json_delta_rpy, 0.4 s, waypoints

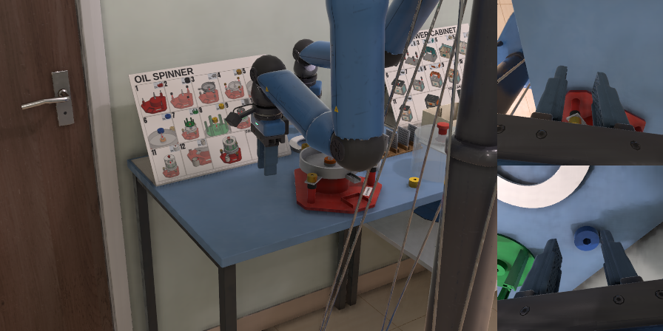R 571 -372 48, 7 -14 -99, 88 47 -1, 47. L 324 127 132, 0 0 -100, 86 -51 0, 32. Base. Camera -515 1176 749, 59 -69 -42, -76 -65 -1

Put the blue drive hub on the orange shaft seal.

{"right": {"position": {"x": 12.7, "y": -9.9, "z": -4.9}, "rotation": {"roll": -0.6, "pitch": -0.9, "yaw": 1.5}}, "left": {"position": {"x": -0.4, "y": 0.3, "z": 0.0}}, "base": {"forward": 0.0, "left": -0.1, "turn_left": 0.0}}
